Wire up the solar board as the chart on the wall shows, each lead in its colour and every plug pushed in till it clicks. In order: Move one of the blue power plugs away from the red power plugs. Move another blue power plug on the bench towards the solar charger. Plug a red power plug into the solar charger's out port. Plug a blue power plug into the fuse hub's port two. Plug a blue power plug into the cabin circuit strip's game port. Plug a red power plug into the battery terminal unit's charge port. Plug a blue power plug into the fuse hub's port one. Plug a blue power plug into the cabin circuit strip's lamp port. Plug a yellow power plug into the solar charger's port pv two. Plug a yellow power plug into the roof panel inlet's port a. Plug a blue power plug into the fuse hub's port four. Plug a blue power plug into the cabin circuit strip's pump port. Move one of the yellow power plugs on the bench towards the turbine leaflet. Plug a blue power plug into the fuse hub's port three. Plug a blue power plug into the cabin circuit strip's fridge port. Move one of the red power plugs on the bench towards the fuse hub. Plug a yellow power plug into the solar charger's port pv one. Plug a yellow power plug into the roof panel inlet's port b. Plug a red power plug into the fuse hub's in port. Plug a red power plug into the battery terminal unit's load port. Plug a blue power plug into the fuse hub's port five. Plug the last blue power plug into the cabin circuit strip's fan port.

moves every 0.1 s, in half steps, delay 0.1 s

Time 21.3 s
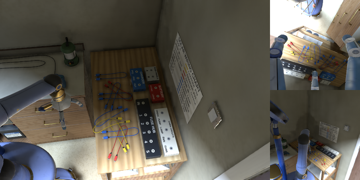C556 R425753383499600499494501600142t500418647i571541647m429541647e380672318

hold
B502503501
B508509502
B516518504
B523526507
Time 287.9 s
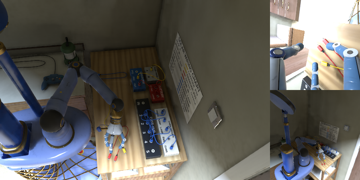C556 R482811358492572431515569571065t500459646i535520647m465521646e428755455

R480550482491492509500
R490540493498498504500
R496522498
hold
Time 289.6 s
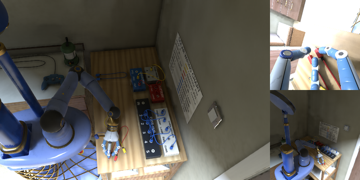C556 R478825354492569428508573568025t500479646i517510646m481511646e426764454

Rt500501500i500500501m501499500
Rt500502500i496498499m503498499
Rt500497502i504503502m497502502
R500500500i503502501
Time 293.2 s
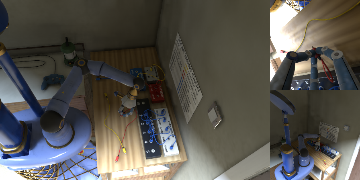C556 R495810416462588472570547554005t500494643i512504646m488504646e440745450

R482550586476530539500m523495486e585522457
R483556566485522530500t500503499e574532460
R488556545494514519500i476496486m523495487
R492550527499508508500
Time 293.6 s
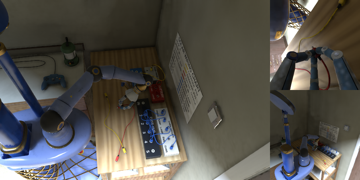C556 R491820434434568468562573529005t500494643i512504646m488504646e456750442

R495542513t500502499
R498526504m523496487
Rt500501500i477496487m522496488
hold
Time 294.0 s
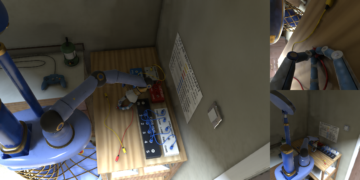C556 R490828438431565469560576526005t500494643i512504646m488504646e460757440

R498500501
Rt500500499i477497487
Rt500499500m522497488
Rt500500501i489497495m511497495
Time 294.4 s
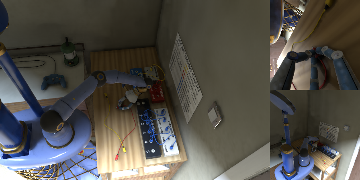C556 R490828438431566470560576526005t500493643i512504646m488504646e460757440

Rt500501500i500500501m501500500
Rt500499500i501501500m499501500
Rm499501500
Rt500497500i501501499m499501499
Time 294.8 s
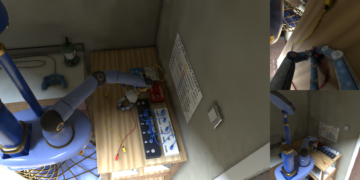C556 R490828438431566470560576526009t500492643i514504647m486504647e460757440

Rt500497500i502502499m498501499
Rt500489502i507506500m493506500
Rt500484502i511509500m488510500
Rt500486503i508507501m491508501
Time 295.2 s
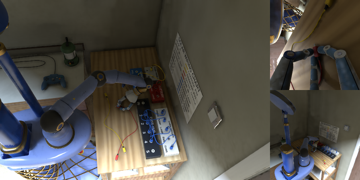C556 R490828438431566470560576526020t500485644i518507646m482507646e460757440

Rt500491501i507507501m494507501
Rt500496501i506507502m495507502
Ri506508502m495507502
R500502500i506509502m495508502
R500500500m495508502
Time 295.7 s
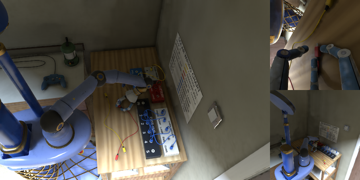C556 R490828438431566470560576526035t500473646i523510645m477510645e460756440

R500498500503500493500i506509502m495509502
R500496500509500481500i505509502
R500492500514498471500
R499490498515498465500i503507502m497507502
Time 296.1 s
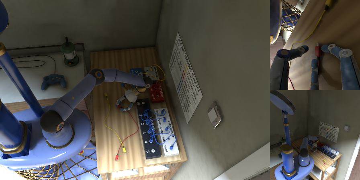C556 R490827438435571472565571528041t500473647i526514646m475514646e456753442

R497488500515500465500
R497486500513500466500i501503501m499503501
R499482498513498466500i497496500m502497500
R497478500514498468500i496494499m503494499
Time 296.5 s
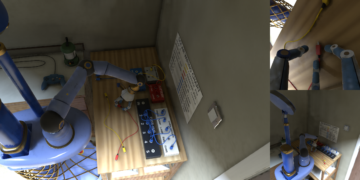C556 R490825438458589482581546536048t500472647i528520648m472520648e439738449

R497472500512500472500
R497464500507500478500i498497499m502497499
R499460498504500488500
R500458500501500494500
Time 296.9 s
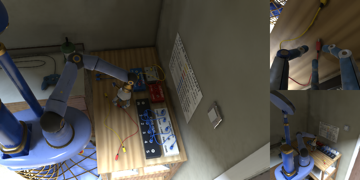C556 R490820438474596489588528539041t500472647i525515647m475515647e430731450

R500468500
R500484500
hold
hold
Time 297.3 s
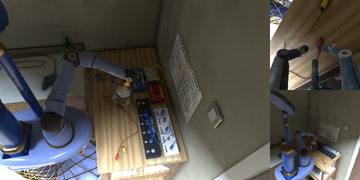C556 R490813438477597490589526539040t500472647i525514647m475514647e428727449

hold
R502486482500496500500t500494500i504502500m496502500
R504472460499488498500t500489500i509505500m491505500
R507468437494474495500t500488500i510506500m490506500e490486497
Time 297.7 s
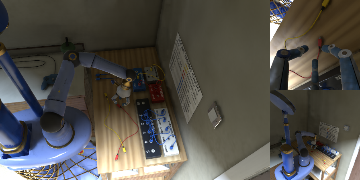C556 R490812437477597489588526540042t500471647i525515647m475515647e428726449

R510470417488460494500t500493500i507504500m493504500
R510478407484448494500
R509488403480440497500
R509496405476436497500
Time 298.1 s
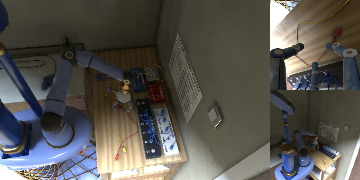C556 R492806417487596475571526565064t500460647i535520647m465520647e424721448

R510500410474436499500
R509504413472438502500
R509508413469440508500
R509510413465442510500
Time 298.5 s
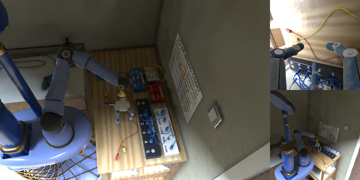C556 R494806399501591458540538583064t500460647i535520647m465520647e422721448

R510512410464444511500
R511518404463446514500
R509524403464450515500
R507538419470460514500e532530504
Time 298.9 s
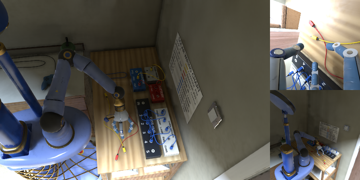C556 R497808378514579440500561579064t500460647i535520647m465520647e423725450

R504550443477472509500e533538506
R501550467485484506500e526538506
R500542486
R499524496
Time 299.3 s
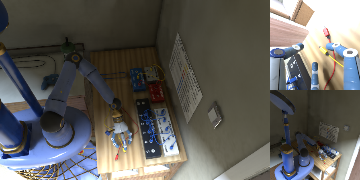C556 R498819365522569431478573565064t500460647i535520647m465520647e431734451

hold
hold
R500500500
R500502500t500503500i497498500m503498500
R499506498500498500500t500509500i493496500m508495500
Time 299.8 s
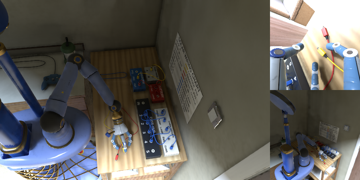C556 R498821364523568431478573565064t500460647i535520647m465520647e431734451

R499510498503496500500t500512500i489494500m511494500
R499514498503496500500t500512500i489494500m511494500
R499518498503496500500t500512500i489494500m511494500
R499518498t500504499i495497498m505497498
